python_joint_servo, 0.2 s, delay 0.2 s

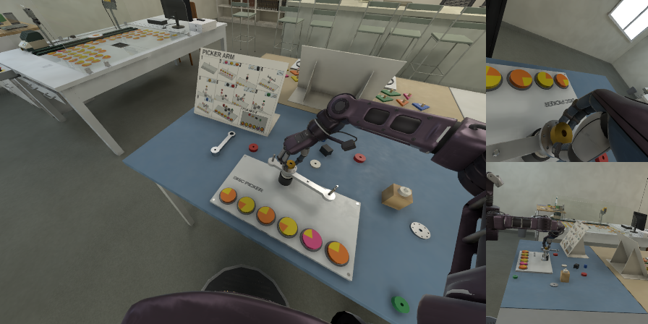R joints 97 40 -105 90 130 -64 -70, 471 -76 109, 0 -1 -100, -32 95 -1, 22, tips 11 22 104, 20 57 105, 5 57 104, -9 33 52, -18 33 47. Torso joints 636. Base. Camera 127 13 512, 62 12 -78, 19 -98 0
arm.servo_j([1.699, 0.694, -1.832, 1.579, 2.277, -1.114, -1.227])
arm.gripper.move(0.022)
arm.move_thumb(0.011, 0.022, 0.104)
arm.move_index(0.020, 0.057, 0.105)
arm.move_middle(0.005, 0.057, 0.104)
arm.move_ring(-0.009, 0.033, 0.052)
arm.move_little(-0.018, 0.033, 0.047)
torso.move(0.636)
base.move(0.000, 0.000, 0.000)

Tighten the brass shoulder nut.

arm.servo_j([1.968, 0.773, -2.179, 1.930, 1.867, -0.544, -0.208])
arm.gripper.move(0.007)
arm.move_thumb(0.015, 0.038, 0.100)
arm.move_index(0.019, 0.049, 0.103)
arm.move_middle(0.005, 0.050, 0.103)
arm.move_ring(-0.008, 0.034, 0.049)
arm.move_little(-0.018, 0.033, 0.045)
